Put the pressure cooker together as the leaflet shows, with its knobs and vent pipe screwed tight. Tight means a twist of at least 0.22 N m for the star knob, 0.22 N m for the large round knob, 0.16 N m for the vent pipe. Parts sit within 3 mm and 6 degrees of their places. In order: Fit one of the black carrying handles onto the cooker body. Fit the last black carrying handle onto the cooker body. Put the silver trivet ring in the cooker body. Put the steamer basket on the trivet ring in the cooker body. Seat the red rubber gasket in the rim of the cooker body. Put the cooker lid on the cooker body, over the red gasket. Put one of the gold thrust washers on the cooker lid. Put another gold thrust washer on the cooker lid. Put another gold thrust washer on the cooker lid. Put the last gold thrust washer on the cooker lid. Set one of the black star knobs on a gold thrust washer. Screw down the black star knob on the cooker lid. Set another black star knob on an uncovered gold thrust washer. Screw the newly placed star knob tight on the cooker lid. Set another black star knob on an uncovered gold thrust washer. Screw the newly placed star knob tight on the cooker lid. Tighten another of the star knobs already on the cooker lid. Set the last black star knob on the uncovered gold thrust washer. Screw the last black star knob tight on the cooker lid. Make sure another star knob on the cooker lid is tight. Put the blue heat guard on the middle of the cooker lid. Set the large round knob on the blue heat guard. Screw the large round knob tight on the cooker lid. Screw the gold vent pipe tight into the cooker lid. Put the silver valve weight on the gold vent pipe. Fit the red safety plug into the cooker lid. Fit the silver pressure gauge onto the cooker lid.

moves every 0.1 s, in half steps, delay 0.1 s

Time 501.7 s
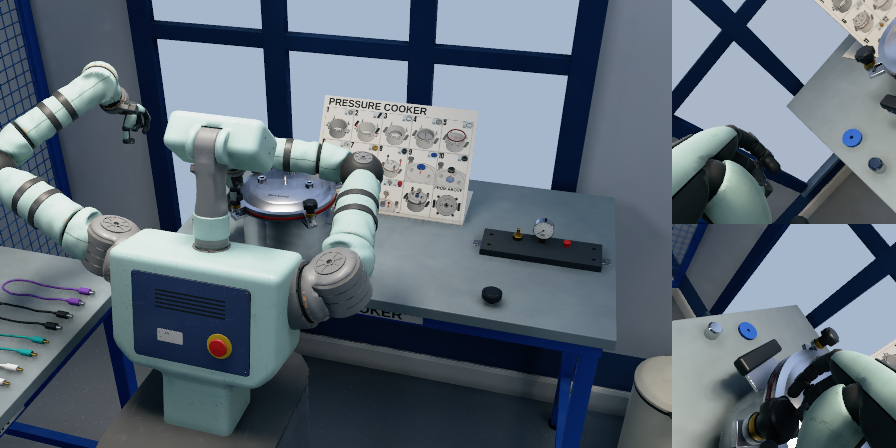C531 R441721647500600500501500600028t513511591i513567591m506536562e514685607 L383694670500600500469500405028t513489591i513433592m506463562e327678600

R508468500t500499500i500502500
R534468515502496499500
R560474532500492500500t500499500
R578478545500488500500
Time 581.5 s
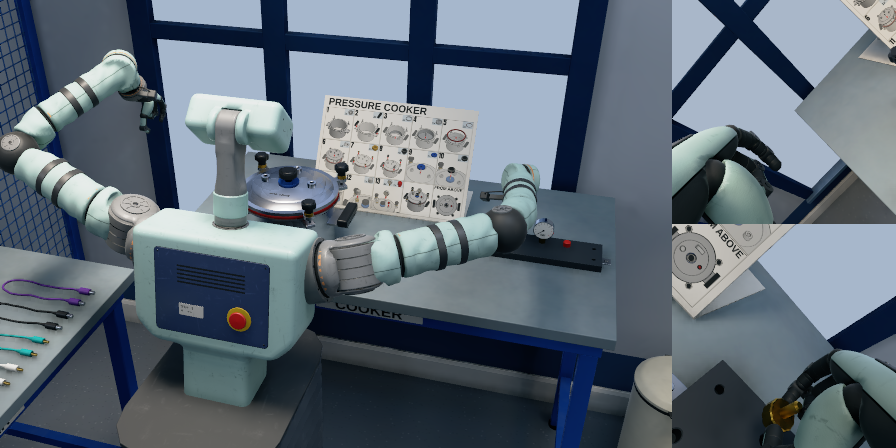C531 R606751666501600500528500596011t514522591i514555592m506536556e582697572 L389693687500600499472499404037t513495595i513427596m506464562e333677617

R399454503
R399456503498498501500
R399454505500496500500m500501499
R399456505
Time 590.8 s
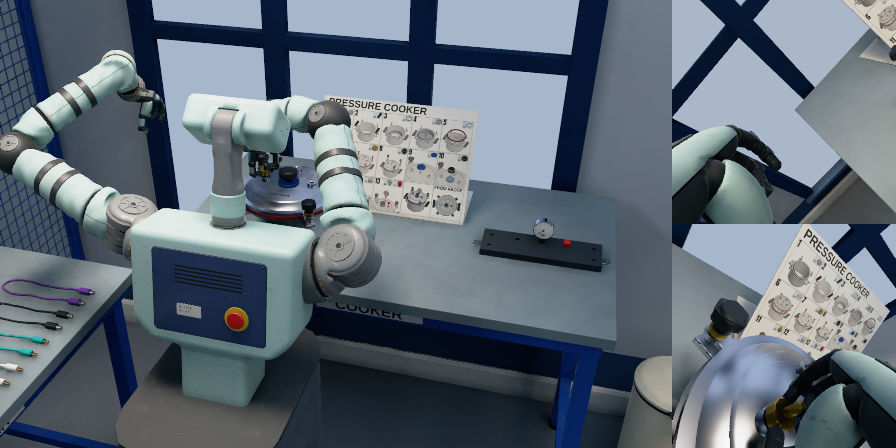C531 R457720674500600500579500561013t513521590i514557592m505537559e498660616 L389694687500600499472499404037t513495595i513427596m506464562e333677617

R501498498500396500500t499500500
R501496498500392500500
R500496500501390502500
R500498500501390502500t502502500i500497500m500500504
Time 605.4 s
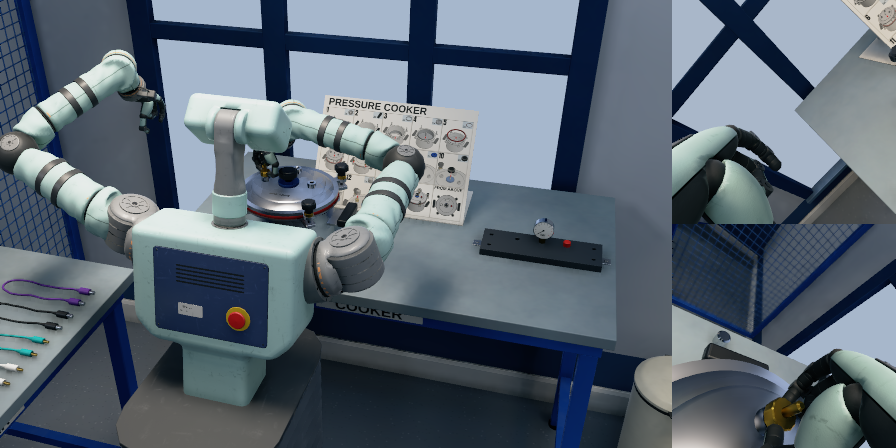C531 R457720675499600500434499575011t514523590i514555592m505537556e537688621 L389693688500600499472499404037t513495595i513427596m506464562e333677617

R500496494499568498500m500500498
R500496494499598498500
R500496494500608500500
R500496494502610499500
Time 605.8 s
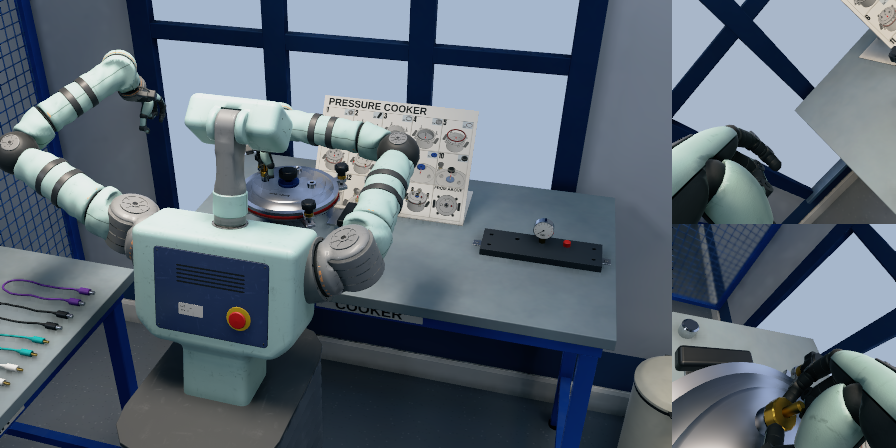C531 R457721674500600499472501596011t514523590i514555592m505537554e532678621 L389693687500600499472499404037t513495595i513427596m506464562e333677617

R501496496502610499500
R501496496502610499500t500503499i501496499
R501496496501610498500t499500500i500499500
R501496496501584498500t500499500i500501500
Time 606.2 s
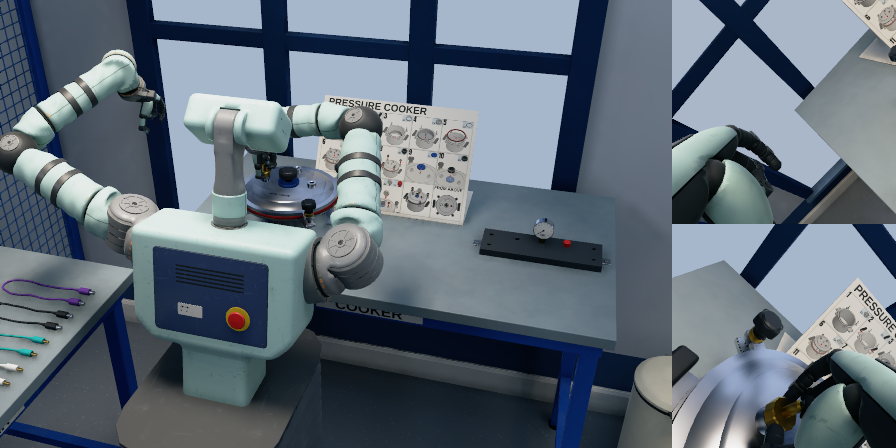C531 R457721674499600500552501585011t514523590i514556592m505537553e511663618 L389693687500600499472499404037t513495595i513427596m506464562e333677617

R501494498502540499500t500498500i500502500
R503496497500486500500t500497500i500502500
R505498496500434500500t500497500i500502499
R504498499500402500500
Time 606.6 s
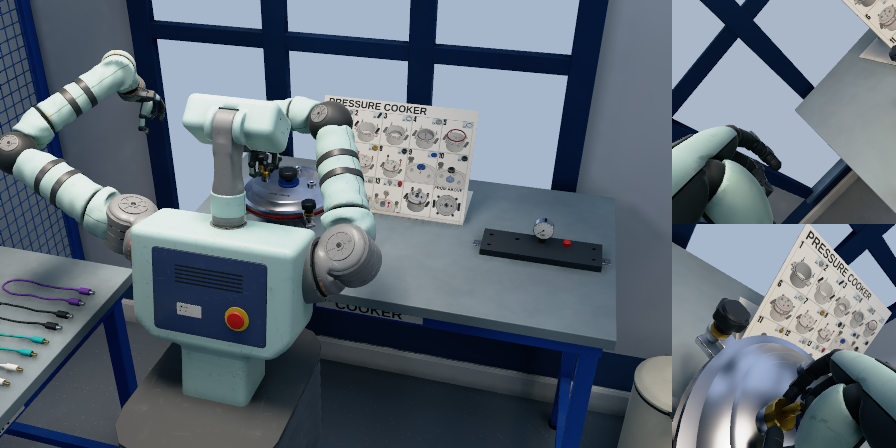C531 R457721674500600500576500565014t514521590i514558592m505537553e500661617 L389694687500600499472499404037t513495595i513427596m506464562e333677617

R502498499500392500500m500500501
R500498500500390500500m500500504
R500496500501390502500m500500502
R502496499501392502500t501505500i500496500m500500508
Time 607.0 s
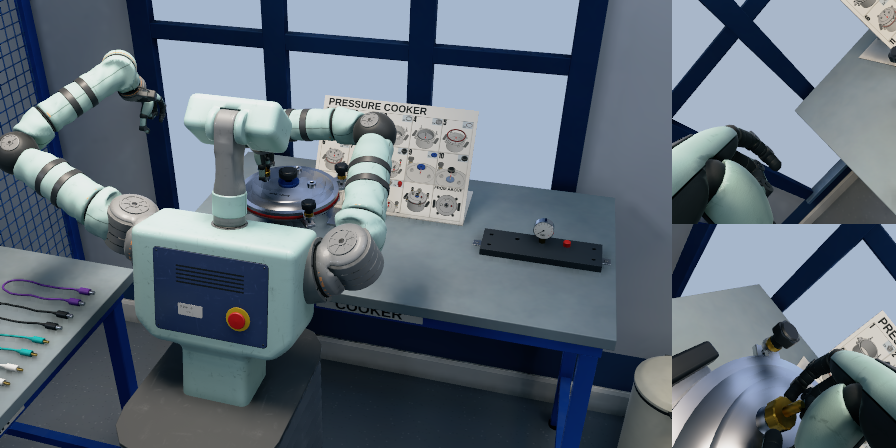C531 R457721674501600500508500600017t514519590i514559591m505537554e524670620 L389693687500600499472499404037t513495595i513427596m506464562e333677617

R502498499501392502500
R500498500501416502500i500498500
R499498498501460502500i500501500
R501498496500514500500t499499499i500498499
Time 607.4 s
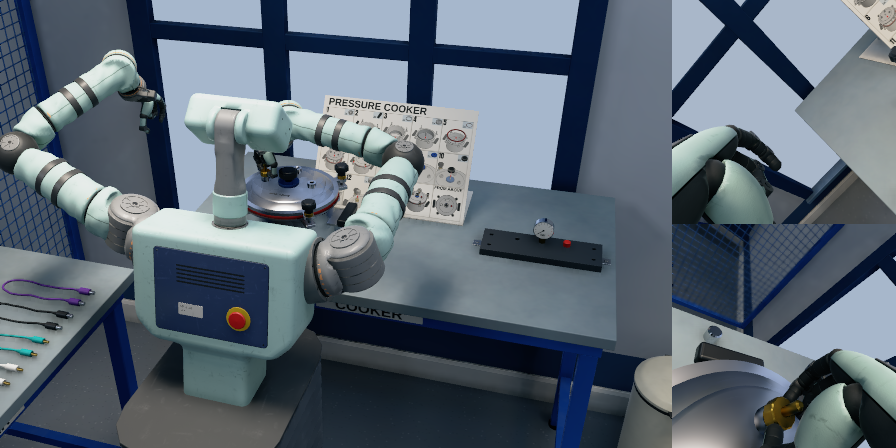C531 R457720674500600500442500581012t514523590i514557591m505536561e536686621 L389693688500600499472499404037t513495595i513427596m506464562e333677617

R501498496498568501500t500502498i501495498m500500498
R501498496500598500500t500505498i501492497m500500497
R501498496502608499500
R501496496502610499500t501506499i501493498m500500497
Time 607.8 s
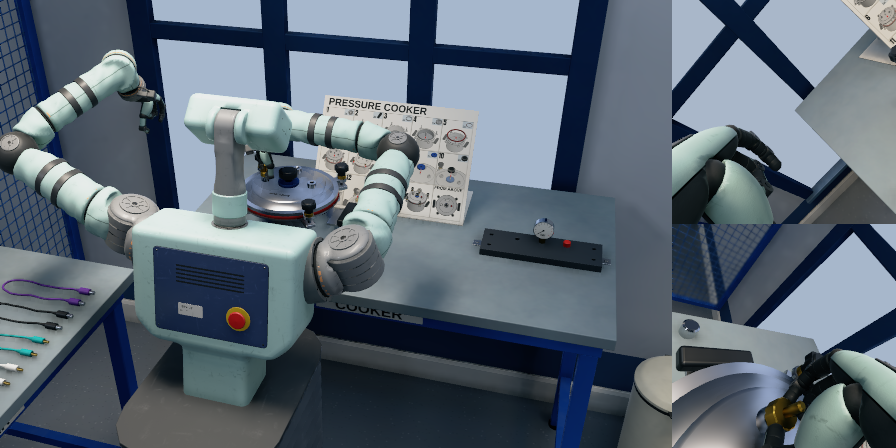C531 R457721674500600499472501596011t514523589i514556591m505537561e532678621 L389693687500600499472499404037t513495595i513427596m506464562e333677617

R503496495500610500500i501493498
R501496496502610499500t500503499i500496499m500500499
R501496496501610498500t499500500i500500499m500500502
R501496496501586498500t499499500i500501500m500500502
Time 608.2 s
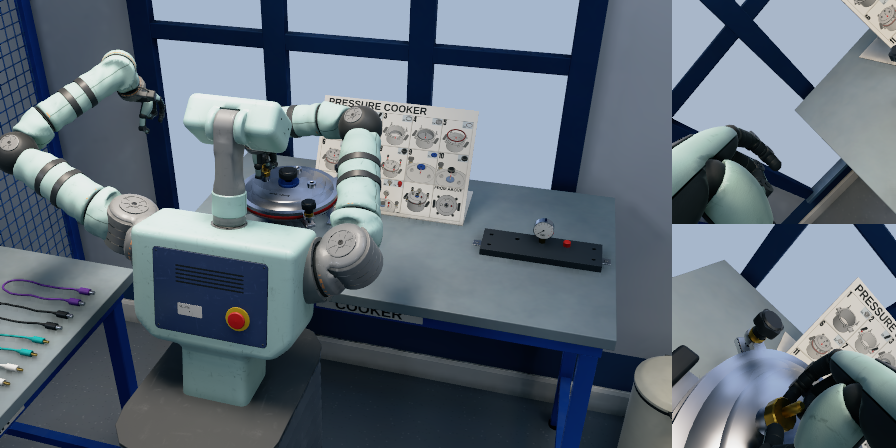C531 R457721674499600500552501585011t514523590i514556591m505537558e510663618 L389693687500600499472499404037t513495595i513427596m506464562e333677617

R501494498502540499500t500498500i500502500
R503496497502484499500t500498500
R505498496500432500500
R504498499500402500500
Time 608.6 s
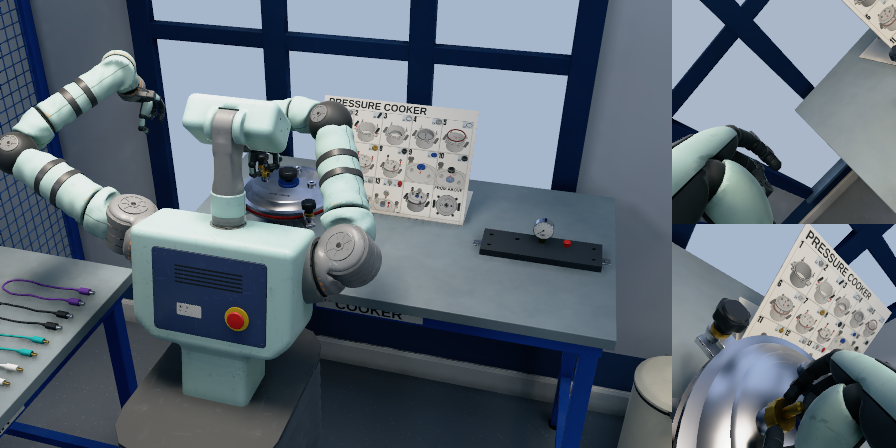C531 R457721674500600500576500565014t514521590i514558591m505537560e500661616 L389694687500600499472499404037t513495595i513427596m506464562e333677617

R502496499500392500500
R499496498500390500500i500501500
R499498498501392502500t500499500m500500501
R502498499501392502500t501505501i500501501m500500502
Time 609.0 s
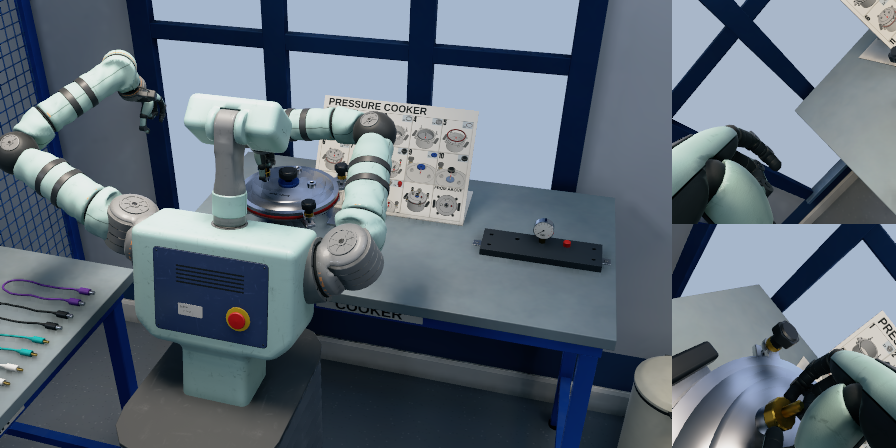C531 R457721674501600500508500600015t514521590i514559591m505537560e524670620 L389693687500600499472499404037t513495595i513427596m506464562e333677617

R502498499501390502500
R500498500501414502500t501504500
R500498500501460502500t500499500
R499498498500514500500t499500499i500496499
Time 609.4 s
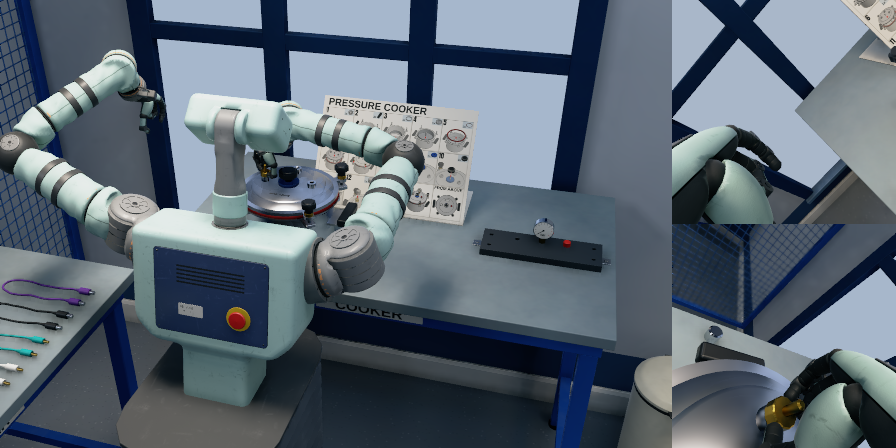C531 R457721674500600500437500578012t515524591i514560592m505537562e537686621 L389693687500600499472499404037t513495595i513427596m506464562e333677617

R499498496498566501500t500504498i501494498m500500497e480458497
R501496496500598500500t500507497i501493497
R501496496500608500500
R501494496502610499500t501507497i500494498m500500497
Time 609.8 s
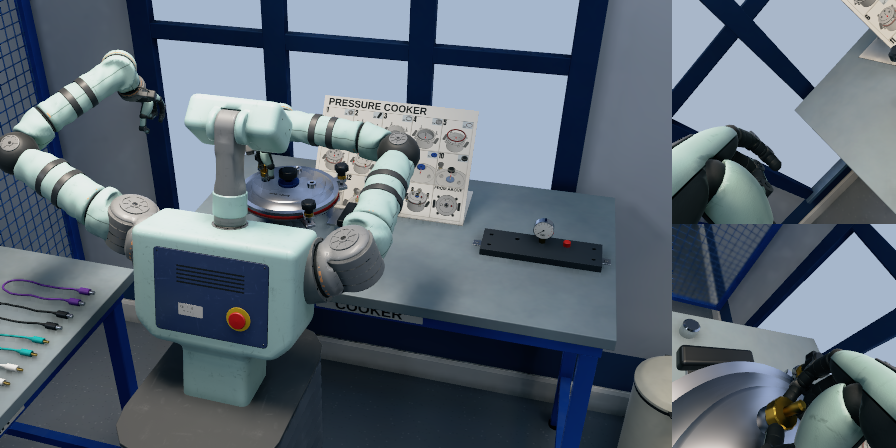C531 R457721674500600499472501596011t514524590i515557591m505537560e532678621 L389694687500600499472499404037t513495595i513427596m506464562e333677617

R501494496502610499500i501494498
R501496498501610498500t501503499i501497499m500500499
R501496498501610498500t499500500i501500500m500500502
R501494498502586499500t500499500i500501500m500500502
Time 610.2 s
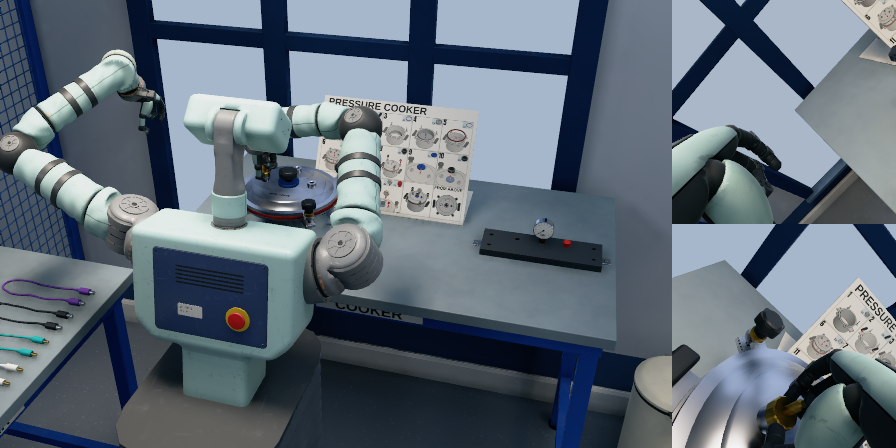C531 R457721674499600499543501590010t514524590i515557591m505537557e510663618 L389693687500600499472499404037t513495595i513427596m506464562e333677617

R501494498502540499500t500498500i499502500
R503496497499486498500
R503496497499432498500
R504498499500402500500
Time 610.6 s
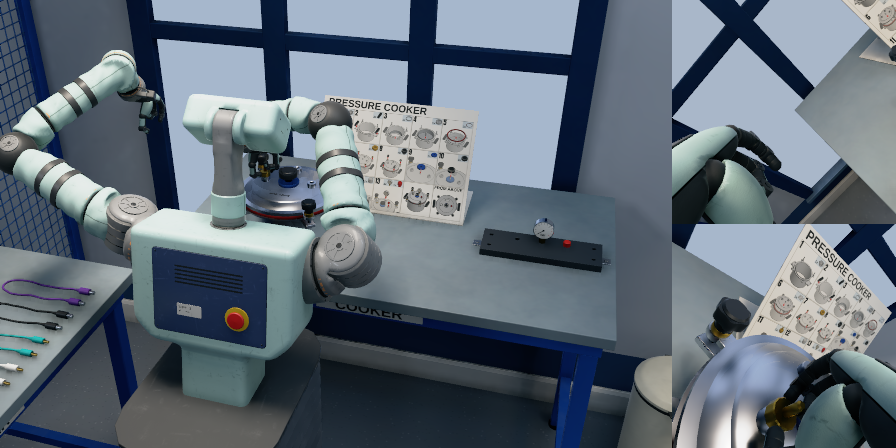C531 R457721674500600500576500565014t513521590i514558591m505537559e500661616 L389694687500600499472499404037t513495595i513427596m506464562e333677618

R504496499501392502500
R501496498501390502500
R499498498500390500500
R500498500500390500500t501505500i500501501m500500503
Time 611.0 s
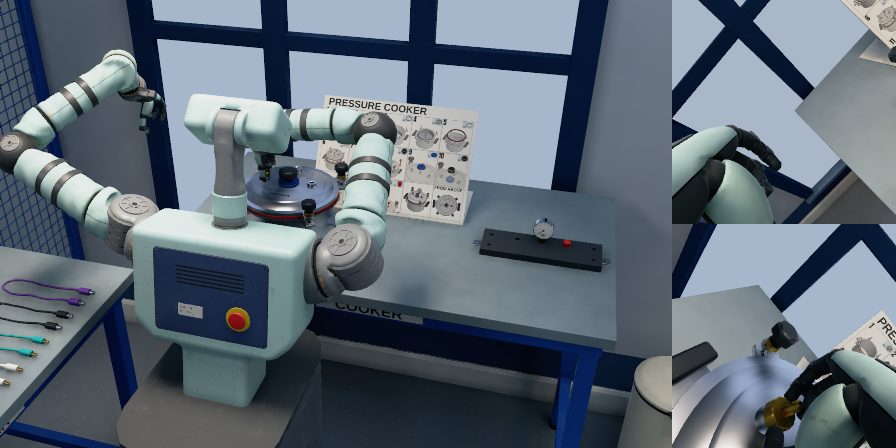C531 R457721674500600500508500600014t513521590i514559591m505537559e524670620 L389693687500600499472499404037t513495595i513427596m506464562e333677617

R500498500499392502500e559596508
R500498500501416502500m500500503
R500498500501460502500t500499500i500498500m500500501
R499498498t500502498i501495498m500500498
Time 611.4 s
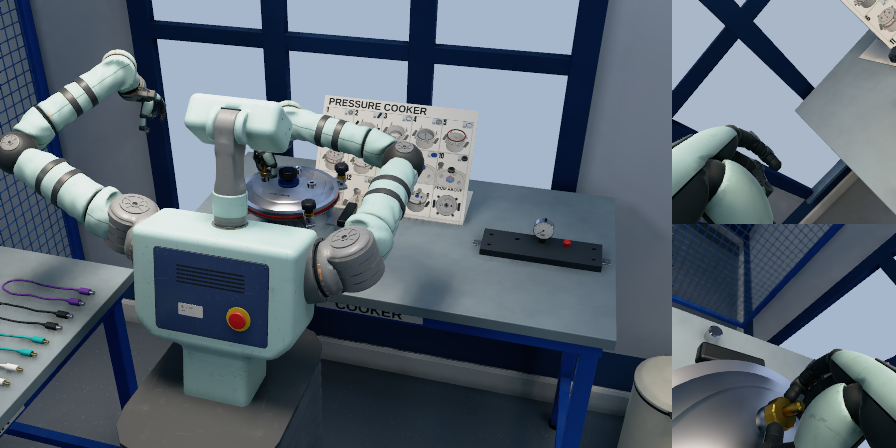C531 R457720674500600500438500578012t515524591i514559592m505537562e536687621 L389693687500600499472499404037t513495595i513427596m506464562e333677617

Rt500506497i501493497
Rt500504498i501496498m500500497
R501496498500524500500t500505498i500496499m500500497
R501498496500568500500t500505499
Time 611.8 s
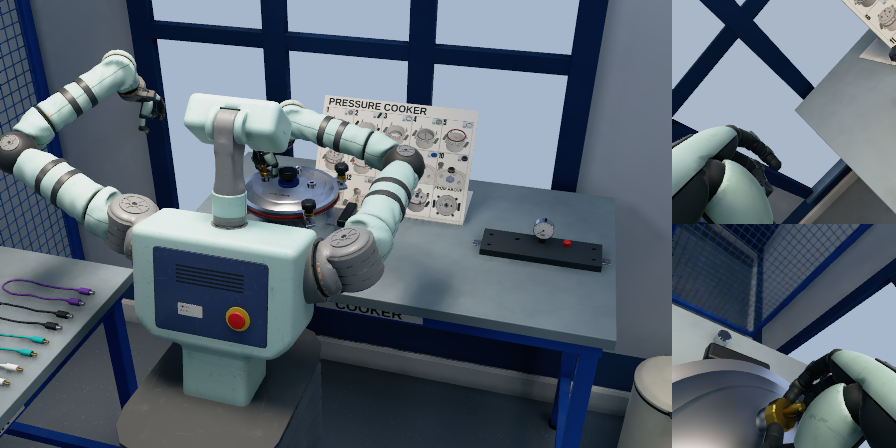C531 R457721674500600500434500576011t515523590i515557590m505537560e537688621 L389694687500600499472499404037t513495595i513427596m506464562e333677617

R501498496500598500500m500500497
R501496496500608500500
R501496496502608499500t501506498i501495499m500500497
R501498498501610498500t501507498
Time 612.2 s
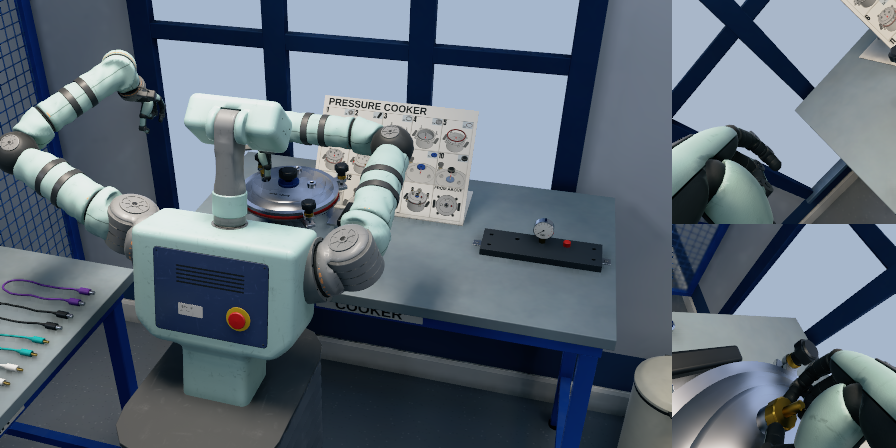C531 R457721674499600499493501600011t514524590i514557591m505537557e528674621 L389693687500600499472499404037t513495595i513427596m506464562e333677617

R501498498499610498500t500503499i500497499m500500499
R501496498499610498500t500501500i499500500m500500501
R501496498501584498500t500499500i500501500
R501496498502540499500t500498500i500502500
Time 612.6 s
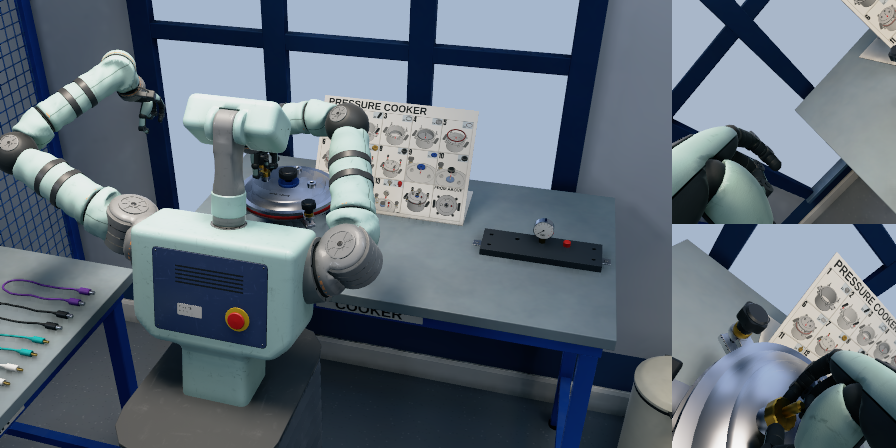C531 R457721674499600499569501572011t514523590i514556591m505537555e504662618 L389693687500600499472499404037t513495595i513427596m506464562e333677617

R503496497500486500500i500502500m500500501
R505498496500432500500
R503498497500400500500
R502498499500392500500
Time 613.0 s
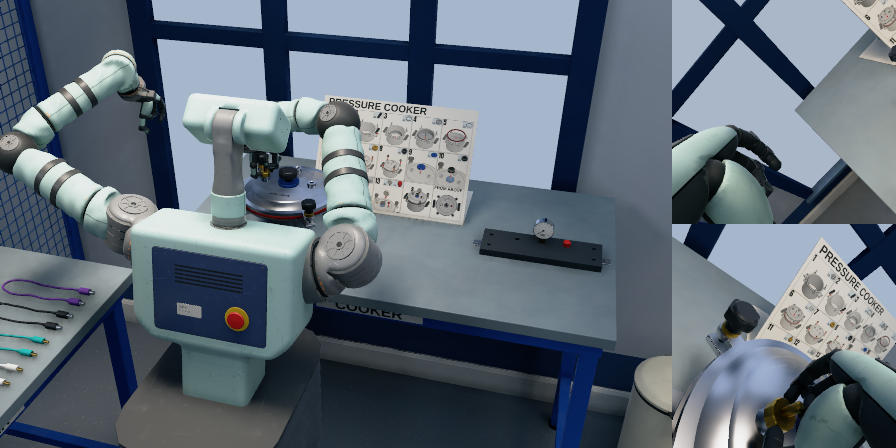C531 R457721674500600500564500577014t514521590i514559591m505537556e506662618 L389693687500600499472499404037t513495595i513427596m506464562e333677617

R500498500500392500500
R499498498500390500500
R501498498501390502500t501505500i500496500m500500506
R501498498499390502500
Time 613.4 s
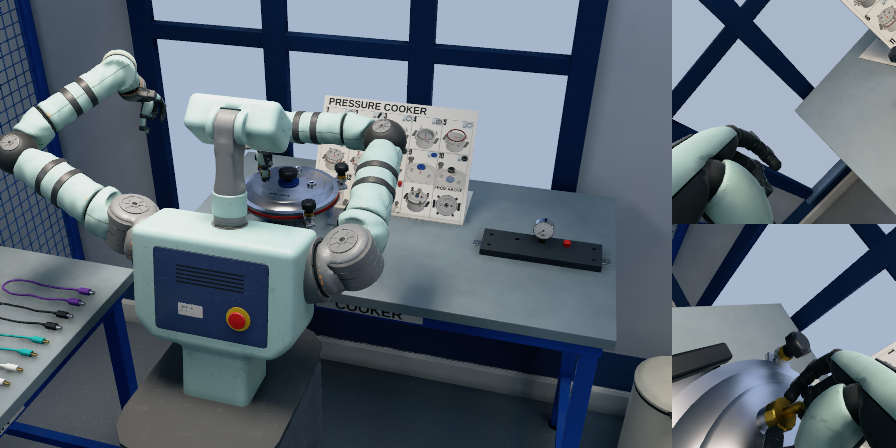C531 R457721674501600500487500599014t514521590i514559591m505537557e529675621 L389693687500600499472499404037t513495595i513427596m506464562e333677617

R500498500501416502500i500500501
R499498498501460502500t500499500i500498500
R499498496500514500500t500502498i501495498m500500498
R499498496498568501500t499505498i501493497
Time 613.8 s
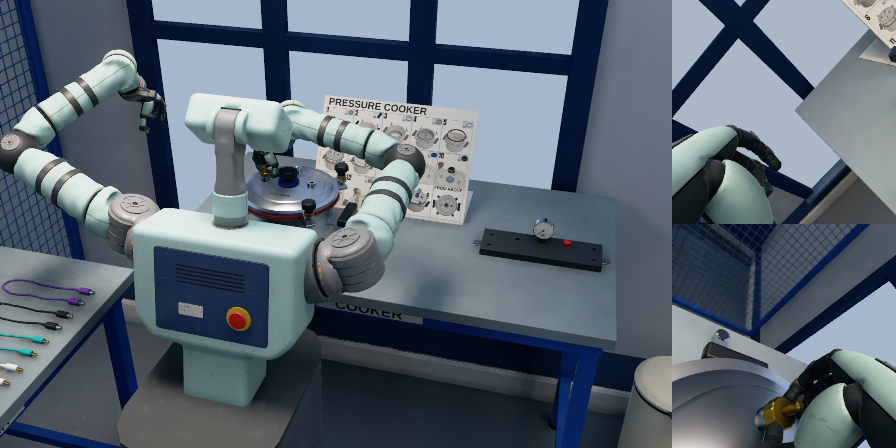C531 R457721674500600500434500576012t515523591i514558592m505537562e537687621 L389693687500600499472499404037t513495595i513427596m506464562e333677617

R501498496498598501500t500504498i501495498m500500497
R501496496500608500500t501505498m500500497
R501496496502610499500t502506498i501495498
R501496496502610499500i501494498m500500497
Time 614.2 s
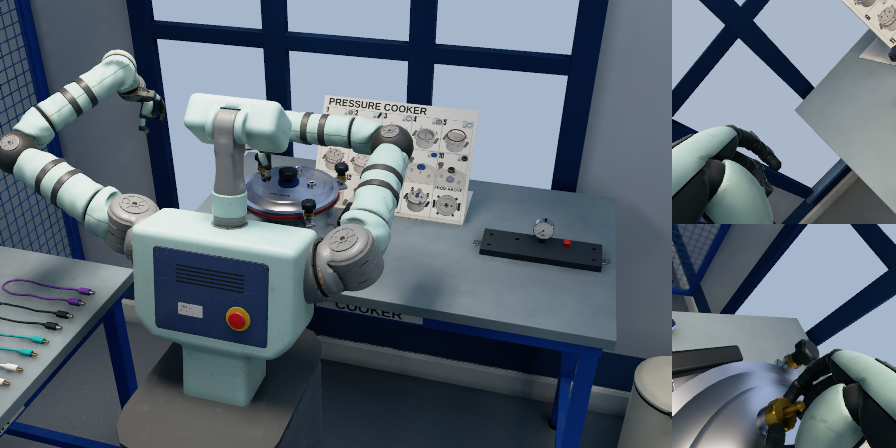C531 R457721674499600499492501600011t514523590i515556591m505537559e528674620 L389693687500600499472499404037t513495595i513427596m506464562e333677617

R501496496501610498500t500503499i500497499m500500499
R501496498501610498500t499500500i500499500m500500501
R501494498501586498500t499499500i500501500
R501494498502542499500t500498500i500502500
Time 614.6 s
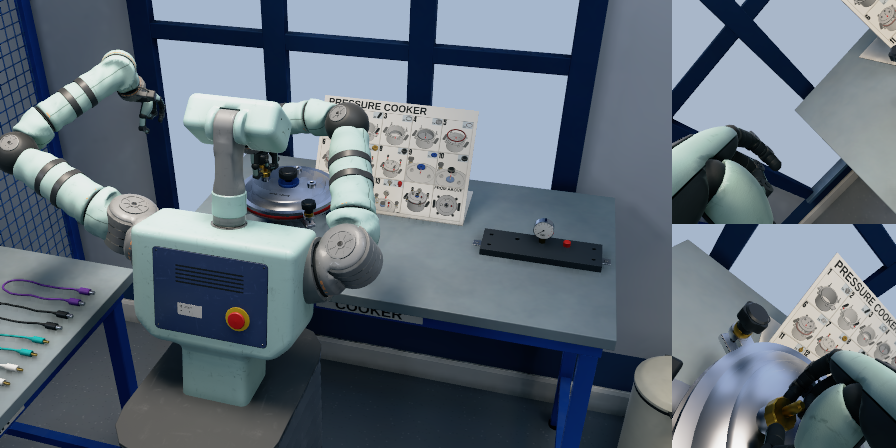C531 R457721674499600500569501573011t514523590i515556591m505537557e504661617 L389693687500600499472499404037t513495595i513427596m506464562e333677617

R503496497502486499500t500497500i500502500m500500501
R505498496500432500500t500498500e577522519
R504498499498402501500
R502498499500392500500
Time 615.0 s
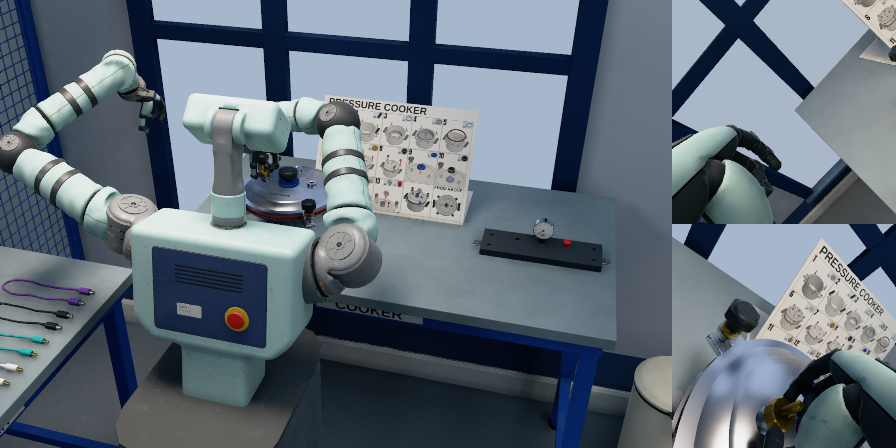C531 R457721674500600500564500577015t513520590i515559591m505537559e506662618 L389693687500600499472499404037t513495595i513427596m506464562e333677617

R499498498500390500500
R499496498500392500500
R502496499501392502500t501504500i500495500m500500503
R502498499499390502500
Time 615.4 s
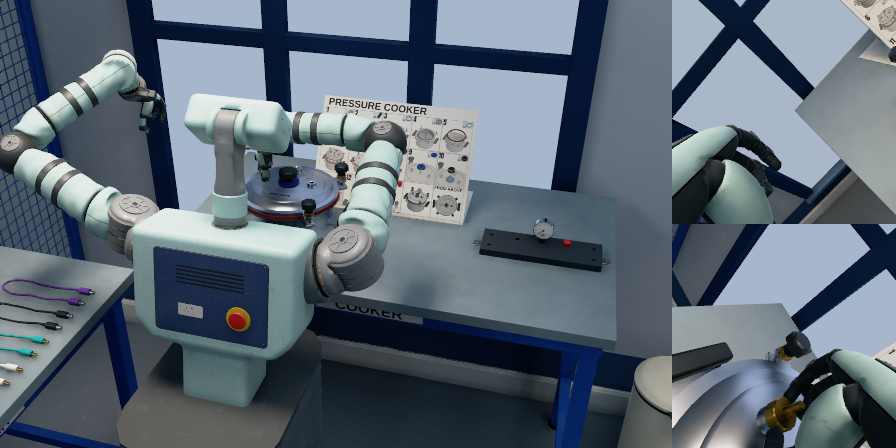C531 R457721674501600500498501600015t513520590i515559591m505537559e529676621 L389693687500600499472499404037t513495595i513427596m506464562e333677617

R500498500501416502500i499501500
R499498498501460502500t500499501i500499500m500500501
R501498496501514502500t500501499i501496498
R500498494500568500500t500505498i501493497m500500497
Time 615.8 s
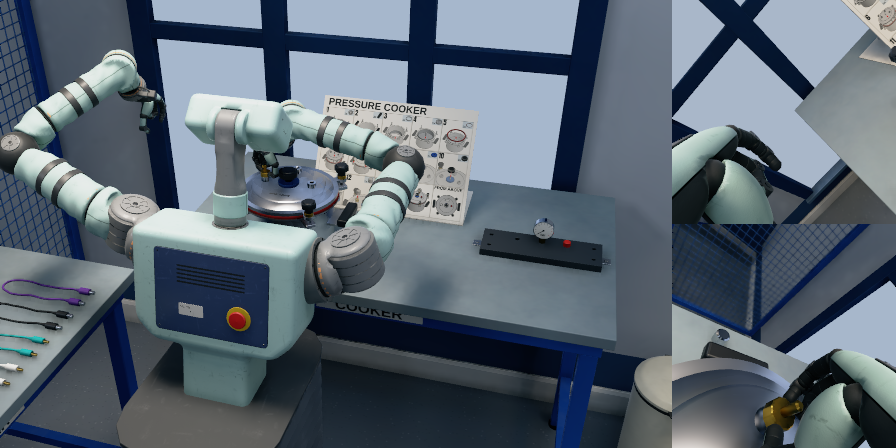C531 R457721675500600500434500575013t514522591i514558592m505537562e537689622 L389694688500600499472499404037t513495595i513427596m506464562e333677617

R501498496500600500500t501507497i501492497
R501496496500608500500t501506498
R501496496500610500500t501507498i501493498m500500497
R501496496502610499500
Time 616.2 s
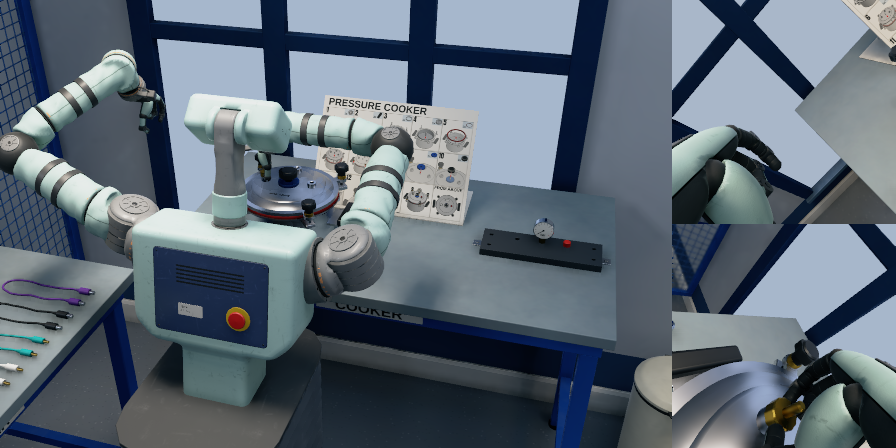C531 R457721674500600499492501600011t514523590i514556591m505537559e528675621 L389693687500600499472499404037t513495595i513427596m506464562e333677617

R501496496501610498500t501503499i501496499m500500499
R501496496501610498500t501500500i500500499m500500502
R501494496501586498500t502499500i500501500m500500502
R499494498502542499500t501498500i499502500
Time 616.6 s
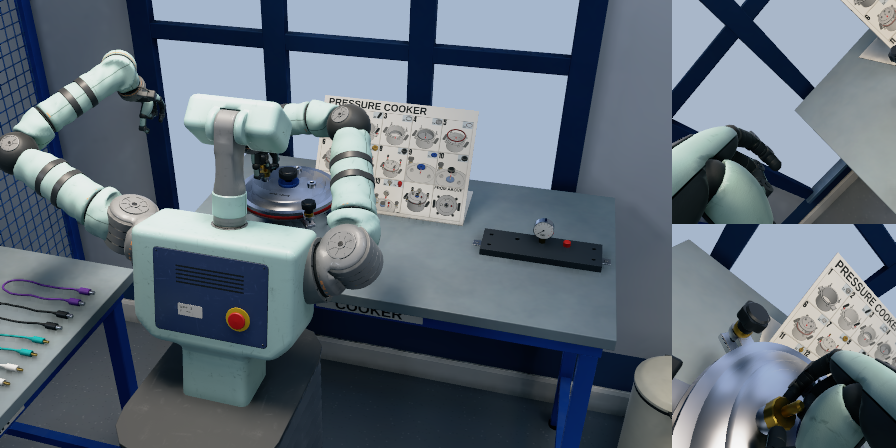C531 R457721674499600499568501573011t512523590i515556591m505537558e504662618 L389693687500600499472499404037t513495595i513427596m506464562e333677617

R502496499502488499500t501497500i500502500
R506496498500434500500i500501500
R505496496500402500500
R501498498500392500500
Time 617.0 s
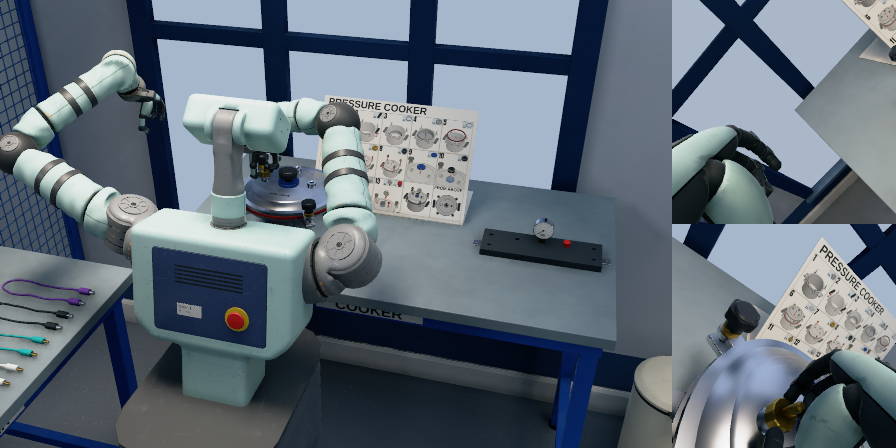C531 R457721674500600500565500576015t514520590i514559591m505537559e506662618 L389694687500600499472499404037t513495595i513427596m506464562e333677617

R500498500500390500500m500500501
R500498500500390500500i500501500
R501498498501390502500t501505500i500495500m500500503
R501498498501390502500i500495500
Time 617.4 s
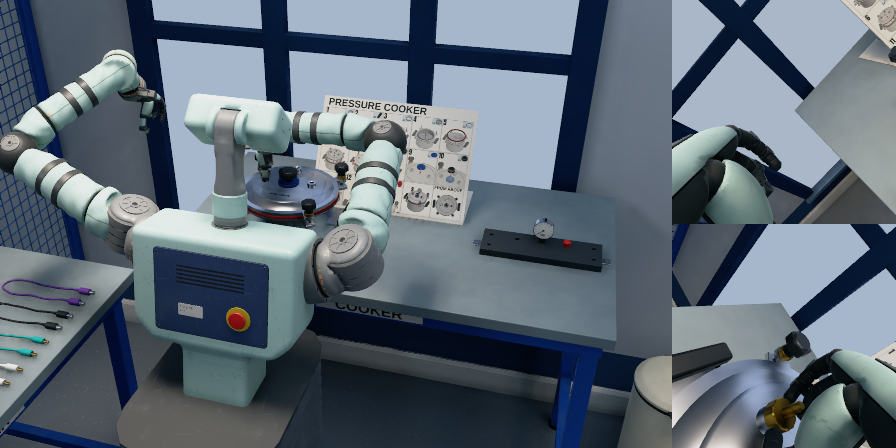C531 R457721674501600500488500599016t514520590i514559591m505537560e529675621 L389693687500600499472499404037t513495595i513427596m506464562e333677617

R500498500501416502500i500501500
R499498498501460502500t500500501i500499499
R499496496501490502500t499501499i500496498m500500499
Rt500504498i501493498m500500497
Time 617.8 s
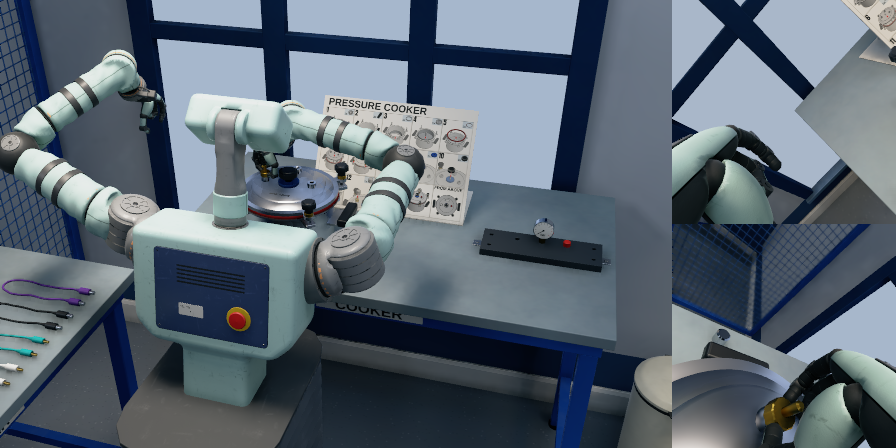C531 R457721674500600500434500575012t515523591i514558591m505537562e537688622 L389693687500600499472499404037t513495595i513427596m506464562e333677617

R501498498t500505498i501493498
R503498497500522500500i501495498m500500497
R503498495500562500500m500500497
R503496495500588500500t501506498i501494498
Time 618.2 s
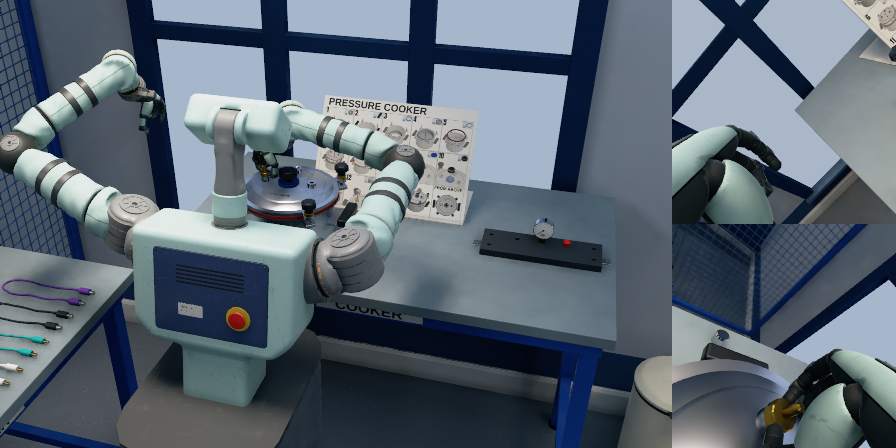C531 R457721674500600500439500579011t514523590i515556591m505537560e536687621 L389694688500600499472499404037t513495595i513427596m506464562e333677617

R501496496500596500500m500500497
R501496496500598500500t503507498i501492498
R500496494502600499500m500500498
R500496494501600498500t501504499i500496499
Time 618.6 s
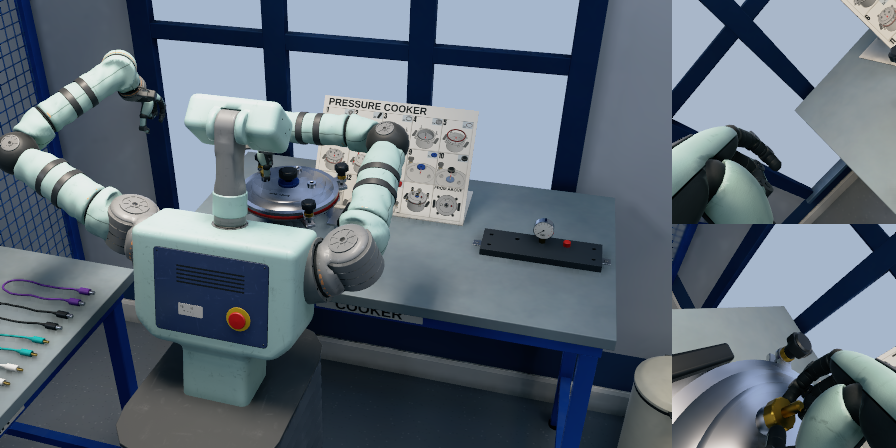C531 R457721674499600499504501600011t512523590i515555591m505537556e525672620 L389693687500600499472499404037t513495595i513427596m506464562e333677617

R499496496499600498500t500500499i500500499m500500501
R497494497501576498500t501499500i500501500
R499494498501536498500t501498500i500502500
R501496498500488500500t501497500i500502499
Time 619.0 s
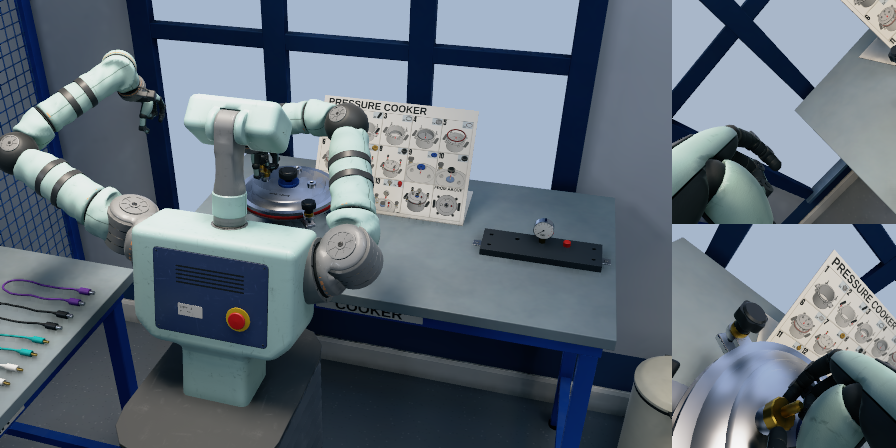C531 R457721674500600500566500575012t511523590i515557591m505537556e505662618 L389693687500600499472499404037t513495595i513427596m506464562e333677617

R503498497500440500500
R504498499502434499500t500499500
R504496499502466499500
Rm500500501
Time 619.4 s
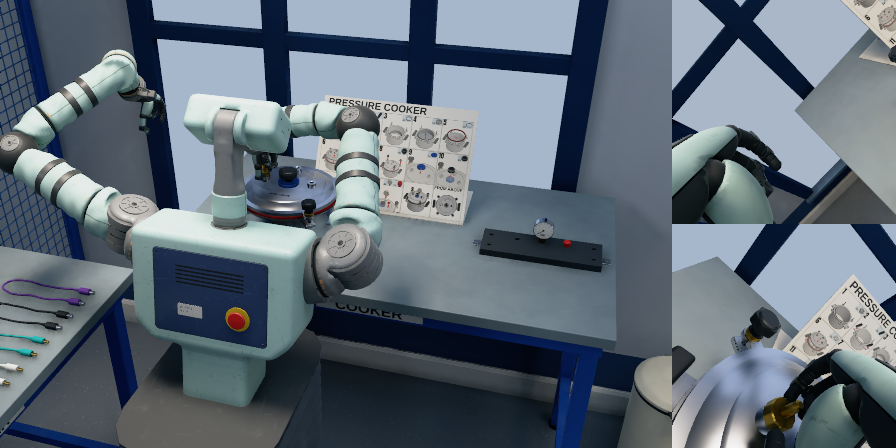C531 R457721674500600500542500591015t512520590i515559591m505537557e514665619 L389693687500600499472499404037t513495595i513427596m506464562e333677617

Rt501499500i500501501m500500503
Ri499501501m500499504
Rt502505500i500496501m500499505
Rt502505500
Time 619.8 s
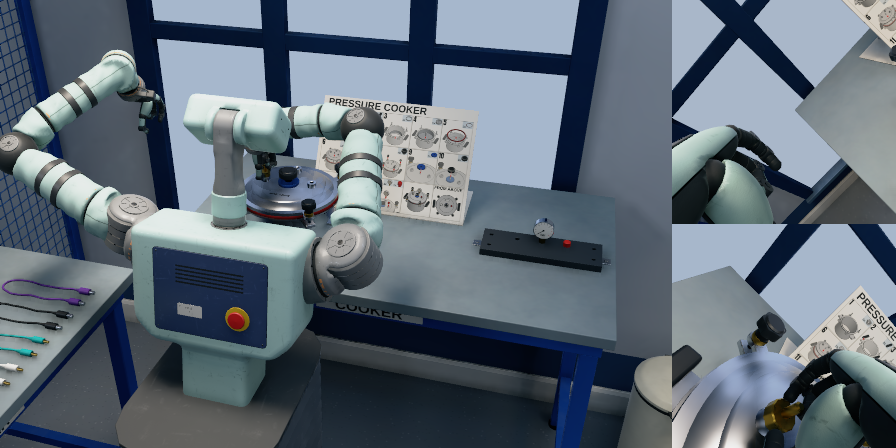C531 R457721674500600501539499592016t513519590i514559591m505537559e515665619 L389694687500600499472499404037t513495595i513427596m506464562e333677617

Ri500495500
Ri500496498
Rt501511496i502488494m500500498
Rt502519491i504482489m500500497
Rt503521489i505480487
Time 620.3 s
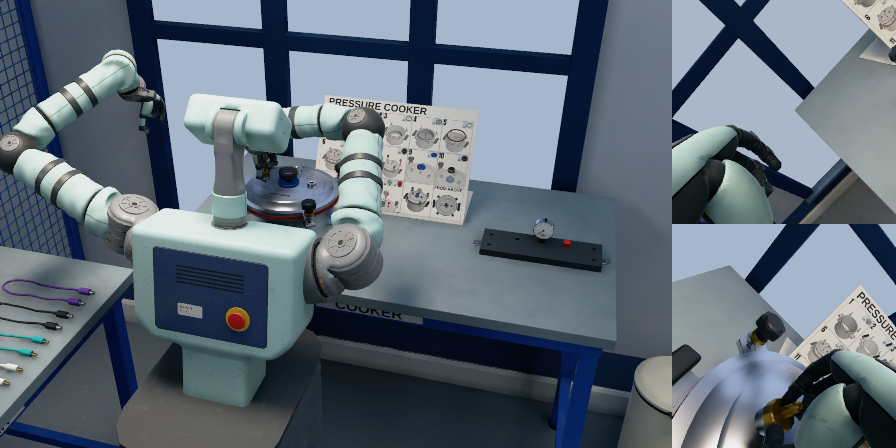C531 R457721674500600500539499592010t514523590i514555591m505536561e515665619 L389693687500600499472499404037t513495595i513427596m506464562e333677617

Rt503522488i505478487m500500497
hold
Rm500500497
R501498498500504500500t503522487i505478486
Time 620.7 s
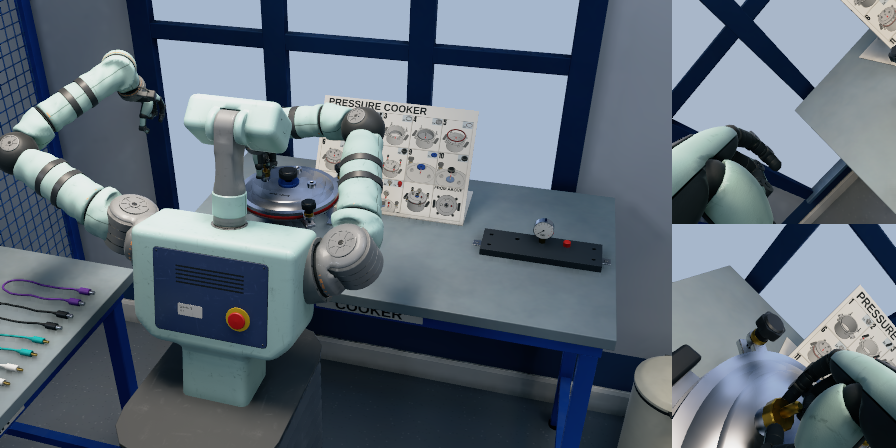C531 R457721674500600500539499592010t514523591i514555592m505536558e515665619 L389693687500600499472499404037t513495595i513427596m506464562e333677617

R501498498500512500500
R501498496500518500500m500500497
R501498496500518500500
R501498496500518500500
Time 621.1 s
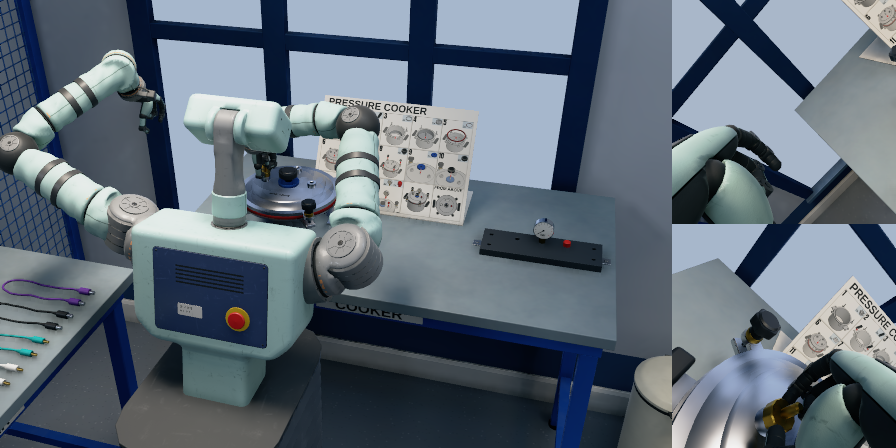C531 R457721674500600500546500589010t513523591i515555592m505536556e512664619 L389694687500600499472499404037t513495595i513427596m506464562e333677617

R501498496500520500500
R503498495500520500500m500501499
R503498495500520500500
R501498496500520500500
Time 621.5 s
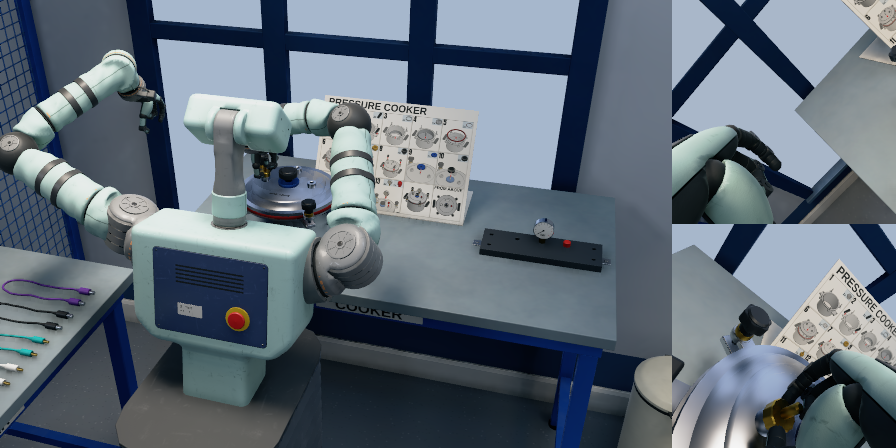C531 R457721674500600500559500580010t512523591i515555592m505537554e508662618 L389694687500600499472499404037t513495595i513427596m506464562e333677617

R503498495500520500500
R503498495500520500500
R501498498500520500500
R501498498500520500500
